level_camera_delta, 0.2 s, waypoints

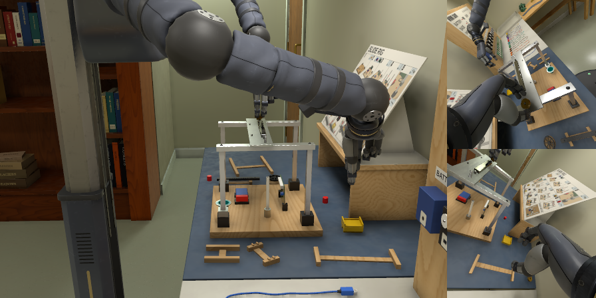R 263 328 854, 4 99 13, 29 -14 95, 44, tips 15 18 124, 24 76 125, 6 76 125, -10 40 66, -21 39 60. L 95 277 1221, 0 100 0, -10 0 100, 31, tips 15 -24 124, 24 -70 126, 6 -70 125, -10 -40 66, -21 -39 60. Base. Camera 1362, -1 30 95, 100 2 0

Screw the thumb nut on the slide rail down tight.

R500501501500500500501t500500500i500500500m500500500r500500500l500500500 L499500500500479500500t500500500i500500500m500500500r500500500l501500500 B500500500
